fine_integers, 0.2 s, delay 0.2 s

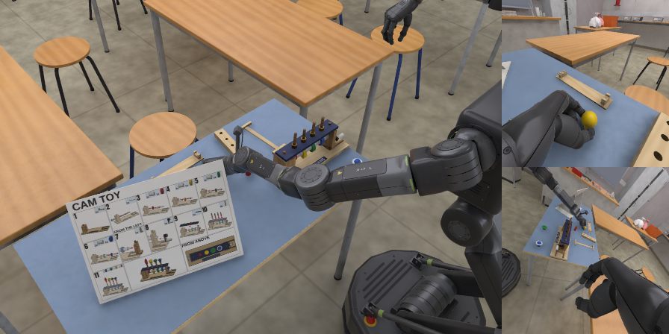R 530 -307 1054, -8 3 -100, 38 93 0, 24, tips 15 27 124, 24 66 126, 6 66 126, -10 40 66, -22 40 60. L 712 401 754, 53 -32 -79, -52 -85 0, 5, tips 16 -32 124, 16 -61 126, 6 -43 72, -10 -40 64, -21 -39 58. Base. Camera -193 1036 1878, 52 -47 -72, -67 -74 0
53022,-30709,105363,-5866,-29962,-266,2428,1498,2711,12447,2376,6636,12554,606,6642,12563,-980,3976,6633,-2165,3951,6004,71183,40073,75398,27097,-7656,9343,550,1601,-3152,12429,1572,-6058,12565,648,-4345,7237,-970,-4047,6401,-2108,-3924,5762,0,0,0

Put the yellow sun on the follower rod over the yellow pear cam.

53049,-30686,105371,-5867,-29961,-273,2447,1507,2694,12449,2318,6589,12561,559,6632,12559,-984,3975,6640,-2152,3952,6011,71156,40121,78068,27113,-7651,9309,0,1582,-3712,12309,1648,-5494,12426,652,-4353,6777,-966,-4040,5971,-2087,-3925,5475,-4,-15,-3
